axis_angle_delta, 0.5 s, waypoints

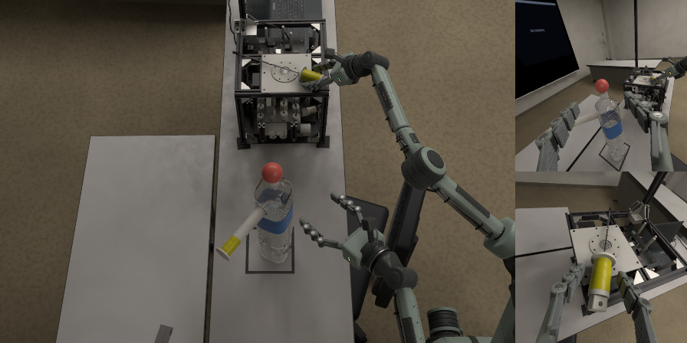R 595 -796 324, 64 -34 -69, -47 -89 0, 62. L 600 -247 545, 64 -74 -22, -75 -66 0, 85. Camera 675 379 1854, 5 -49 -87, -100 -2 -4

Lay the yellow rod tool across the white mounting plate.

right position: -5.1 2.6 7.4
left position: 0.0 0.1 0.0
